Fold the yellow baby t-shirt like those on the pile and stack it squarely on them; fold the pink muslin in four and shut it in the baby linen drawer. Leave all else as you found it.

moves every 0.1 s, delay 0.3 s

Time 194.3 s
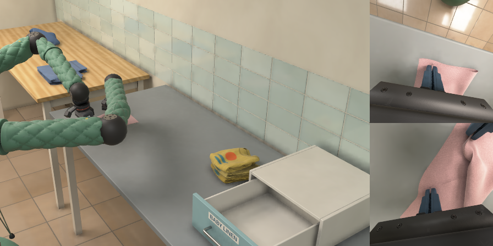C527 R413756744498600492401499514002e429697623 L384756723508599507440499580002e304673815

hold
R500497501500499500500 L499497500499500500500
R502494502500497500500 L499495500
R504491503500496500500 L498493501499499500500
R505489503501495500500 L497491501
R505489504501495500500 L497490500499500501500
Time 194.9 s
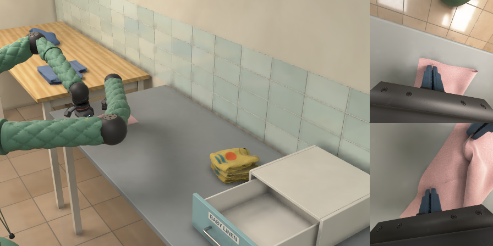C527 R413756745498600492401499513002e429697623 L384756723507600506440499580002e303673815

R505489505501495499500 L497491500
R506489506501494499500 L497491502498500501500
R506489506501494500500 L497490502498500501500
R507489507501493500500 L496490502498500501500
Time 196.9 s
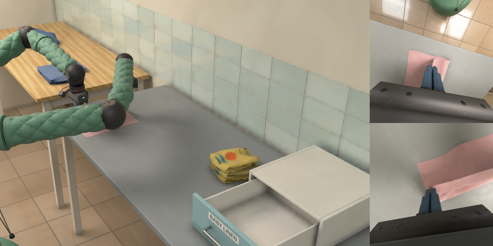C527 R426736767500600500414500450002e426690640 L375737731501600500440501580002e290667823

R493489516500495499500 L490491510500500501500
R493490515501496500500 L489492510e489500506
R494492513501498500500 L489493509
R494493512 L489494509
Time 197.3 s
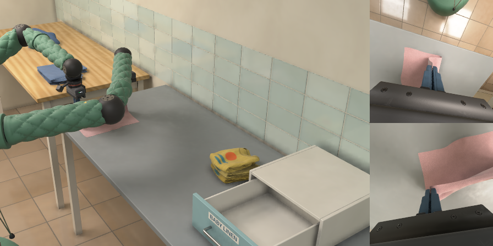C527 R423731774500600499418499442002e424688648 L372733736501600500440501580002e284666826

R493494512e494497519 L490495508
R493494512e494497519 L490495508
R493495510 L490496508
R494495509 L491496507
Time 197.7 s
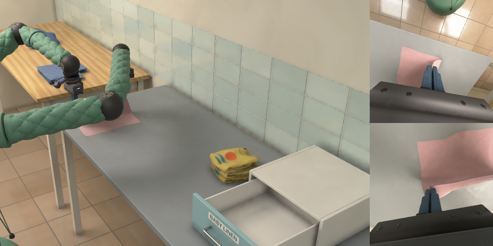C527 R420728780499600499420499440002e422687653 L368731741501600500440501580002e279664828

R494496509 L491497506
R495496508 L492497505
R496497506 L493498504
R498497503 L495499502
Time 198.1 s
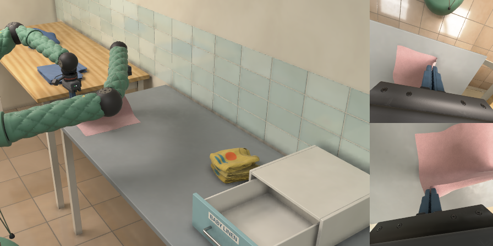C527 R417727784499600499420499440002e420685658 L365729745501600500440501580002e273664830

R500498501
hold
hold
hold
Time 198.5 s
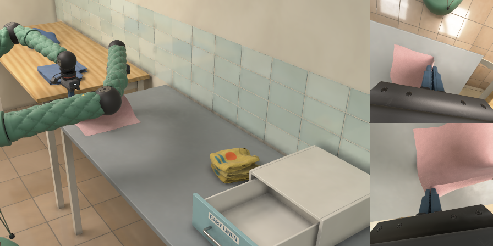C527 R415727786499600499420499440002e419685661 L363729747501600500440501580002e270665832

R503499496 L501500495
R505500493 L503501492
R507502490 L505502490
R507503489501499499500 L505503489
R508503488 L506504489499500501500
R508503488501500499500 L507504488e516502493
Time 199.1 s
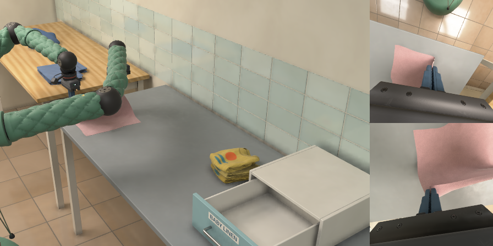C527 R416727785499600499420499440002e420685660 L364729746501600500440501580002e272665831

R508504488501500499500 L507504488500500501500e516504494
R508505487 L507505488e517506494
R509507486 L507507488500501501500e517508494
R509508487 L507507488e516507494
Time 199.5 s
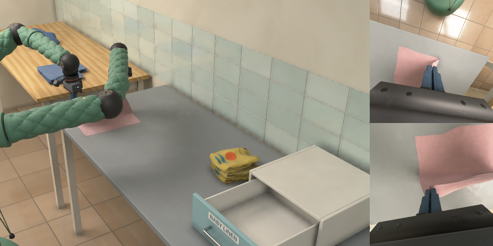C527 R418729781500600500420500440002e422686655 L367731743500600499440501580002e276665829

R510509487 L507508488
R510508487 L507508488
R509509487e503508491 L507509487
R509510487e503508493 L507510487
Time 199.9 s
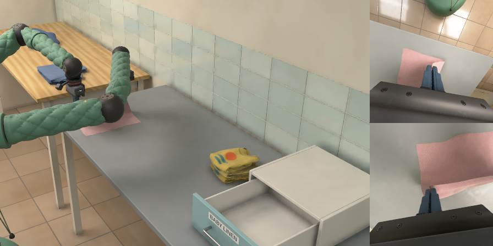C527 R422732776500600500420500440002e423688650 L371734739499600500440500580002e282665827

R510511487e502508494 L507511487
R510512487 L508512487
R510513487 L507512487
R510511487 L508511488
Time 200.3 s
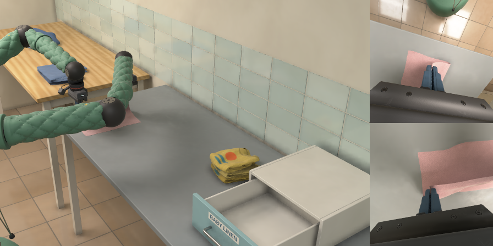C527 R426736771500600500420500440002e425690644 L374737734499600500440500580002e288666824

R508513488 L506513488e516510494
R508513490 L505513489e515509494
R507513491 L505512491
R506512493 L504512493
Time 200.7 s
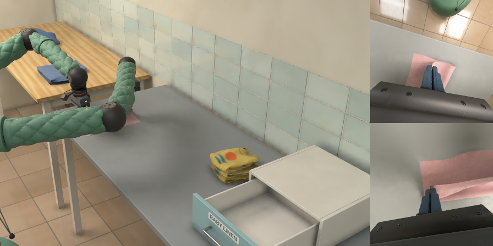C527 R430742766500600500420500440002e426693639 L378743729499600500440500580002e294670821

R505511494 L502510494
R504510495 L501509494
R503509495 L501509495
R503508496 L501508496
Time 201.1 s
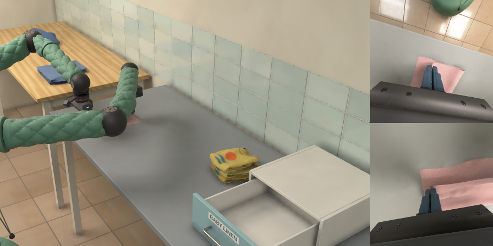C527 R433747762500600500420500440002e427695635 L381748726499600500440500580002e299672818

R503507497 L500507497
R502505498 L500506498
R501503499 L499503498
hold
